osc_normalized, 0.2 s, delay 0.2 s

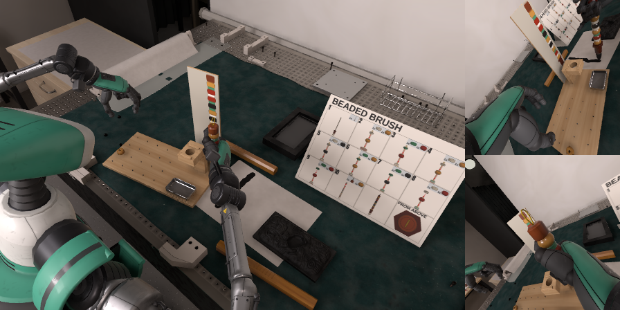R 479 -76 1055, -6 97 -25, 100 8 6, 0, tips 52 84 79, 21 46 75, 6 39 65, -10 36 61, -28 89 109. L 447 220 1033, 0 0 -100, -89 46 0, 56, tips 15 -11 124, 24 -82 125, 6 -82 125, -10 -40 66, -21 -39 59. Base. Camera 45 -598 1706, 52 47 -72, 66 -75 -1

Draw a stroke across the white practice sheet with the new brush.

[-0.014, -0.003, 0.104, -0.004, -0.009, 0.010, 1.00, 0.000, 0.000, 0.000, 0.000, 0.000, 0.000, 0.000, 0.000, 0.000, 0.000, 0.000, 0.000, 0.000, 0.000, 0.000, 0.000, 0.000, 0.000, 0.000, 0.000, 0.000, -0.16, 0.000, 0.000, 0.000, 0.000, 0.000, 0.000, 0.000, 0.000, 0.000, 0.000, 0.000, 0.000, 0.000, 0.000, 0.000, 0.000, 0.000, 0.000]
